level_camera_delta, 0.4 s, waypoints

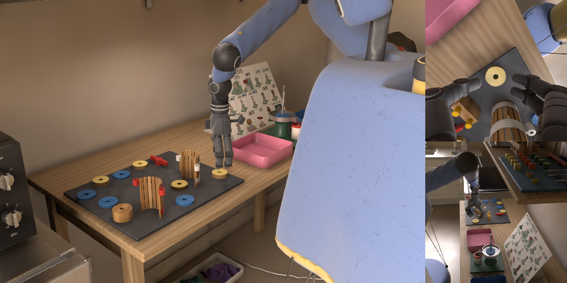R 25 577 1261, 1 100 0, 18 0 -98, 57, tips 0 -41 166, 15 39 167, -15 39 168. Base. Camera 645, 0 37 93, 100 0 0

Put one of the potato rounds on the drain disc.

R497547502500500501499t500500500i500500500m500500499 B500500500
